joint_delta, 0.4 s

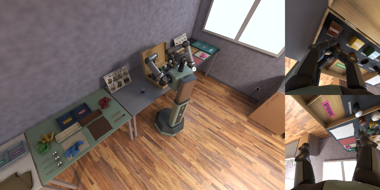R joints 139 10 -145 102 -81 34 160, 504 -303 301, -10 -56 -82, 99 -17 0, 126, tips 0 -76 145, 23 74 147, 0 74 147, -23 74 147. L joints 112 11 -118 82 -70 25 -71, 588 60 189, 0 0 -100, 63 -77 0, 0, tips 0 3 143, 23 3 144, 0 -10 147, -23 2 144. Torso joints 734. Base. Camera -871 1065 1618, 57 -31 -76, -49 -87 -1

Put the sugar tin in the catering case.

Rt500500500i500500500m500499500r500499500 L512569502594503471497500t500507502i500489503m500501500r500489502 B500500500
